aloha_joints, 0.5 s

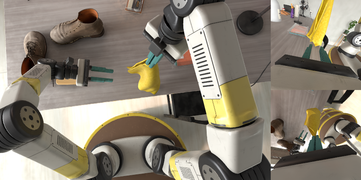R joints 21 5 32 78 5 106 -114, 443 -110 405, -19 25 -95, -80 -60 0, 3. L joints 13 29 -5 116 54 85 37, 473 51 145, -17 -94 -29, -98 14 11, 32. Camera 302 -43 942, 11 -1 -99, -13 -99 0
[0.229, 0.510, -0.087, 2.028, 0.947, 1.481, 0.650, 0.29, 0.369, 0.095, 0.560, 1.370, 0.083, 1.854, -1.985, 0.03]

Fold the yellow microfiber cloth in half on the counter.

[0.179, 0.694, -0.027, 1.818, 0.907, 1.604, 0.726, 0.29, 0.350, 0.132, 0.585, 1.335, 0.040, 1.905, -2.125, 0.05]
